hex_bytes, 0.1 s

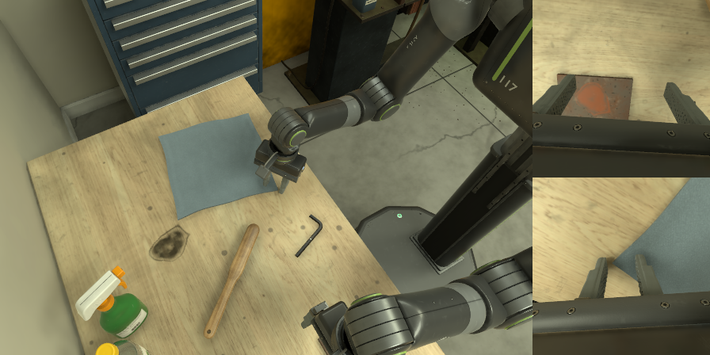R 25 869 494, -11 99 -10, -89 -6 45, 34. L 105 720 82, -17 99 -4, -48 -5 87, 110. Camera 892, 0 86 51, 100 0 0

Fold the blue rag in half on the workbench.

7FA8068298067FA801CA7800800800800800800000
